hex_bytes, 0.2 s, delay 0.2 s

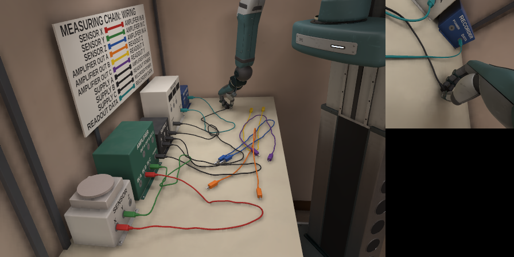R 129 550 1349, 18 95 26, -74 -4 67, 8, tips 15 36 124, 23 60 125, 7 58 125. Base. Camera 567, -4 44 90, 100 9 0

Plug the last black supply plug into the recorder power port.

800800800800800800FFF7F97F380C8017FF80C800800800800800800
